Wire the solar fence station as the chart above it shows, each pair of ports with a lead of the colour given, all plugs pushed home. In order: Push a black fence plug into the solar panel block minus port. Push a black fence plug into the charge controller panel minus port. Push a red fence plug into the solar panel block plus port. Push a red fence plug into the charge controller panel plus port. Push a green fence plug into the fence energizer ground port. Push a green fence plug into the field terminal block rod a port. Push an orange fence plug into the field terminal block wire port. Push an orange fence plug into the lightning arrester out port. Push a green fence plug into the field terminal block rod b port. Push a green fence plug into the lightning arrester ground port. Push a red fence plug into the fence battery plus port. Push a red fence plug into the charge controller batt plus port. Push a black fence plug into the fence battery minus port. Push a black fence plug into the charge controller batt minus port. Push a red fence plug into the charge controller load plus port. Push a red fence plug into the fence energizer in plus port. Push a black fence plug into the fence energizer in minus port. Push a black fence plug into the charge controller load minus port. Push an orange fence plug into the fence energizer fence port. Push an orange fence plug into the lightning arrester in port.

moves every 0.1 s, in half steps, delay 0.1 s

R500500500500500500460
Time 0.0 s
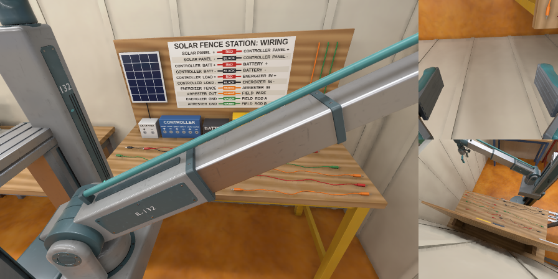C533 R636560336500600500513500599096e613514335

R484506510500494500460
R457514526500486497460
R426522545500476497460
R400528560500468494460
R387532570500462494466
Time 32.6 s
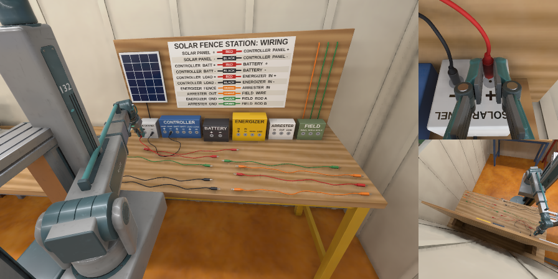C533 R391648505504593537400500510011e393596459

hold
hold
hold
R499502507
R498502512
R498502514
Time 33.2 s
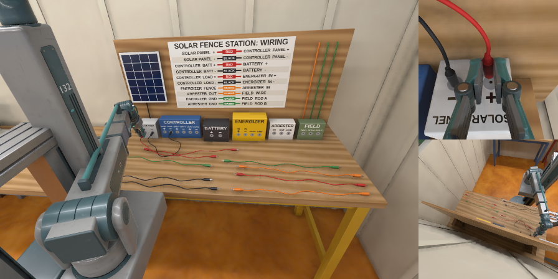C533 R391649507504592538401500512011e393598461

R500502516
R501500517
R501500517
hold
R501500508
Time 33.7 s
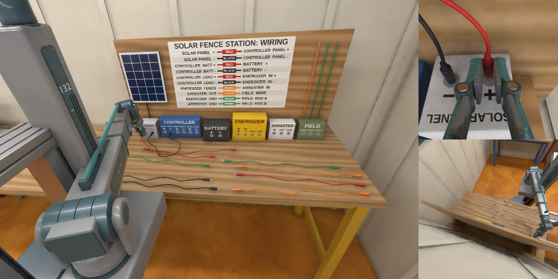C533 R391650510504593538401500512011e393598464

R500500506
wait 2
R499500510
R500502516
R502502523
R502502525
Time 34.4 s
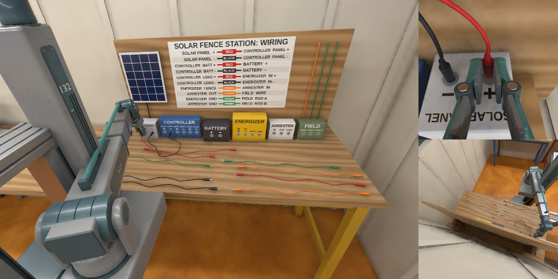C533 R391650511504593537401500512011e393598465

hold
hold
R499500504
R498500496
hold
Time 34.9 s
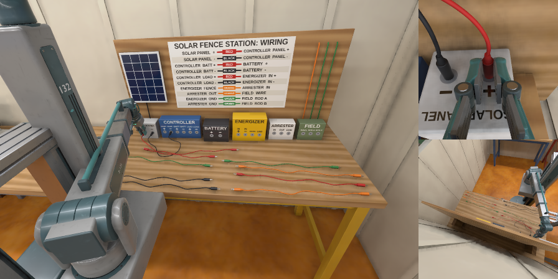C533 R391650512504593537401500512011e393598468

hold
R498498496
R498498496500500500516
hold
hold
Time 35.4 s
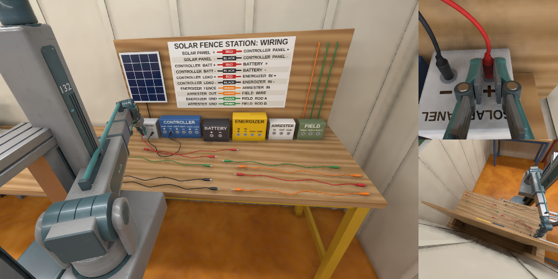C533 R391650512504592538401500512012e393598466

hold
R501496498
R502476486500508500500
R509452471500518500500
R530442455500530500500
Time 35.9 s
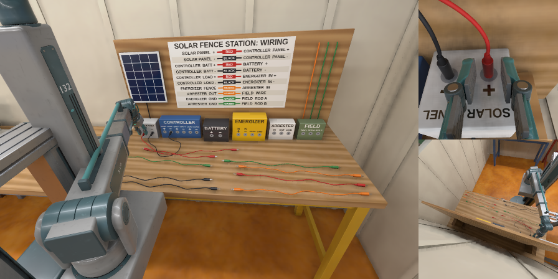C533 R391649512504592538401500512028e393597466

R558448444498540499500
R587466443500546500500
R604484444500550500500
R614496445500550500500
R617500444500552500500
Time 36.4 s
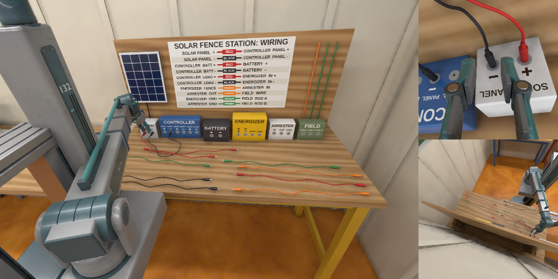C533 R403640501514592535408499539028e398589457

R616502443498552499500
R617502441498550499500
R618504443498550499500
R621504443500550500500
R622504445500550500500
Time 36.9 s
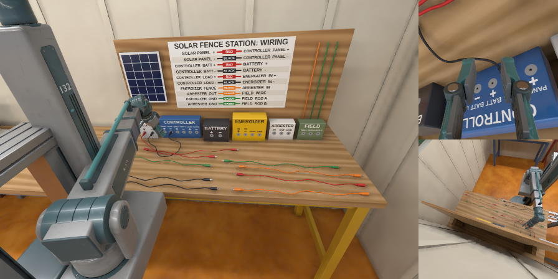C533 R427640489525593528427500568028e413590449

R622504445500550500500
R620502447498552499500
R619502448500552497500
R618504450500550497500
R618504450498550499500
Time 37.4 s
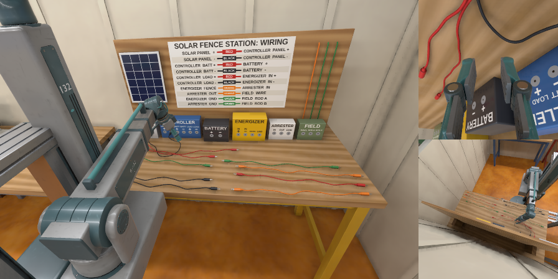C533 R451641478533593517456500590028e430590444

R619506448498550499500
R619506448500550500500
R617514447500550500500
R612522450500550500500
R593534458498544499500
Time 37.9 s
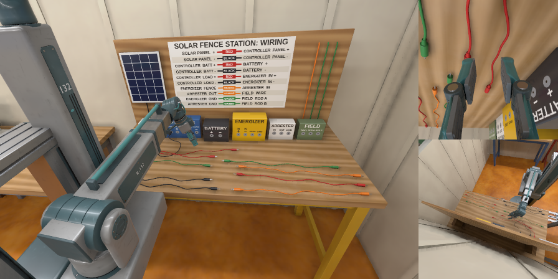C533 R475642468537593504489500599028e448591442

R568542468498536499500
R539534481500522497500
R519520490
hold
R501502498500502500500
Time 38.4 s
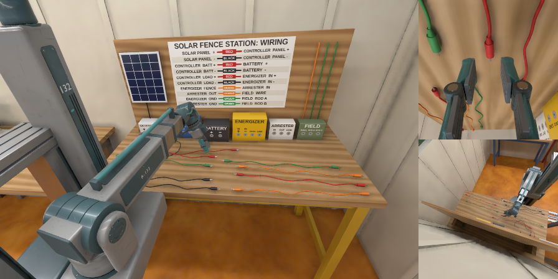C533 R488648462538593496512500599028e459597441

hold
hold
R511518499500498500500
R521536500500496500500
R527548502500494500500
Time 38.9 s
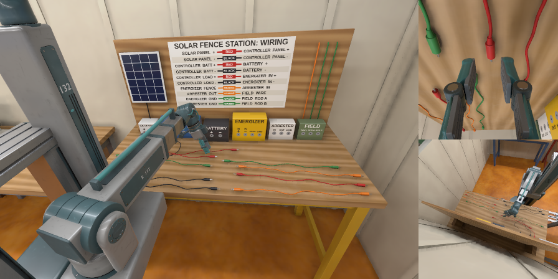C533 R489650462538593495512500599028e460597441

R523548504
R513540503
R506530502
R503520500
hold
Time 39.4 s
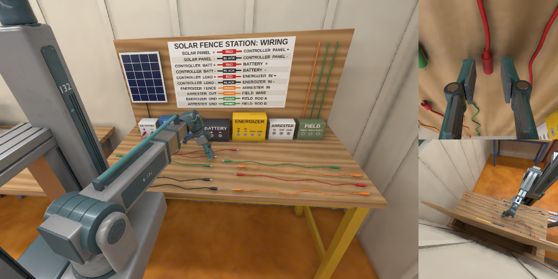C533 R493658462538593496510500599028e463605441

hold
R500500500500500500472
hold
hold
hold
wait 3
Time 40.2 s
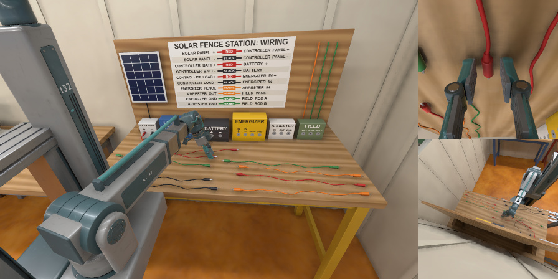C533 R493659462538593496510500599023e463606441

hold
hold
hold
hold
hold
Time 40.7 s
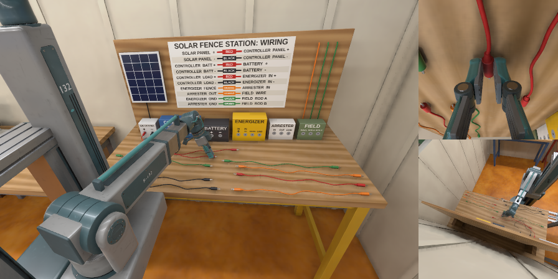C533 R493659462538593496510500599011e463606441

R492468504500490500500
R484436510500480500500
R466414516500466500500
R449416523500458500500
R430440530500452500500
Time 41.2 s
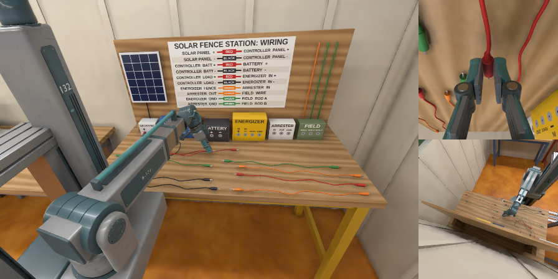C533 R490650464538593501498500600011e461599440

R414464537500450500500
R403484541500448500500
R399494546500448500500
R399498543500448500500
R399498543500448500500
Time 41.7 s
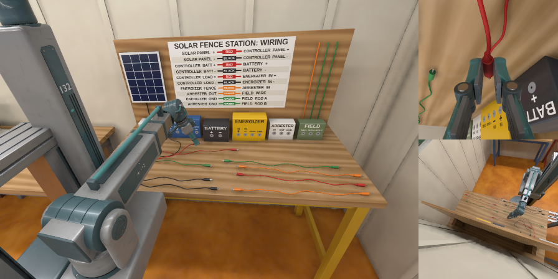C533 R474643471536592512467500594011e448593440

R397498544502448501500
R396498546502448501500
R396500546502448501500
R396500543499448502500
R396502543499448502500
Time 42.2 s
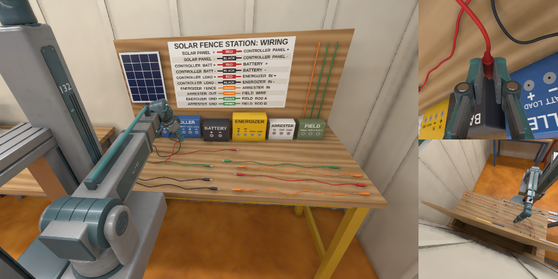C533 R451643481528592526433500574011e434592442

R397502544499448502500
R398500547502448501500
R399498549502448501500
R408502553502448501500
R423510558500448500500
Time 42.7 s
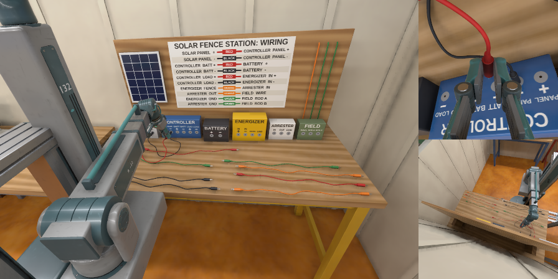C533 R431643490517593534411500545011e422592446

R445522566500452500500
R468532570500458500500
R485532561502468501500
R499528548502478501500
R502518528
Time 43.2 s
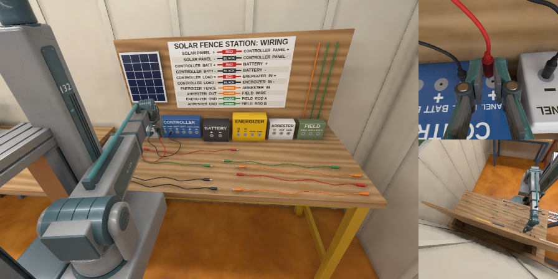C533 R422648503506593537401500516011e418596456

R501510514500494500500
hold
hold
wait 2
R503498505
R504498511
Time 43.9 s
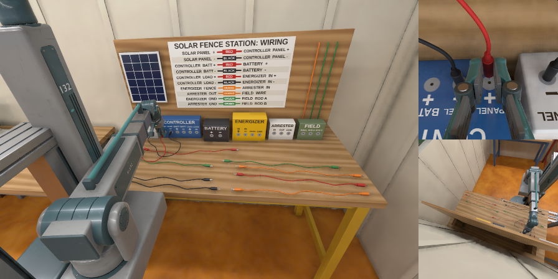C533 R422650506505592538401500512011e419598460

R503498515
R503500515
R501500517
R501500517
R501500514
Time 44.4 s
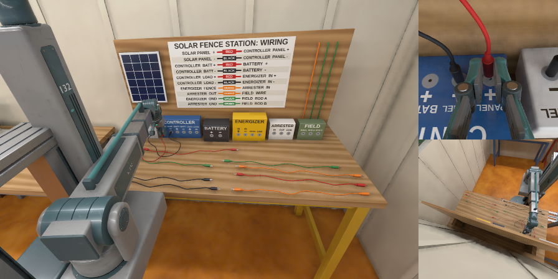C533 R422649508505592538401500513011e419598462

hold
hold
hold
hold
R502500507
R503500515
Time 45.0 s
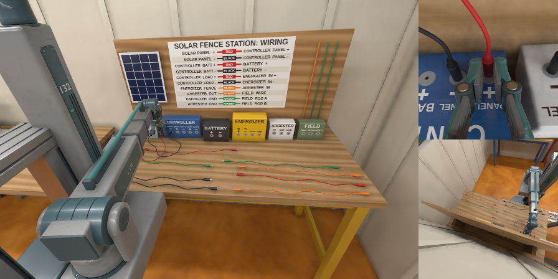C533 R422650510504593537401500512011e420598464

R503500521
R505500525
R504500524
R503500518
R502500504
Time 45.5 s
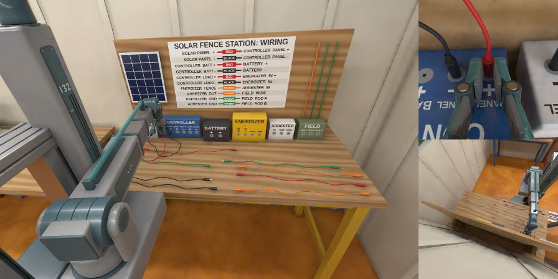C533 R423649512504593536401500512011e420598467

R501498498
R501498496
hold
hold
R501498496500500500516
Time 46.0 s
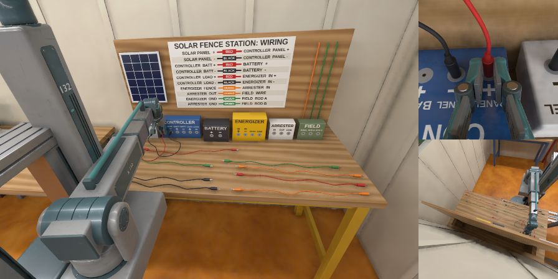C533 R423650512504593538401500512011e420598466

hold
hold
hold
hold
hold
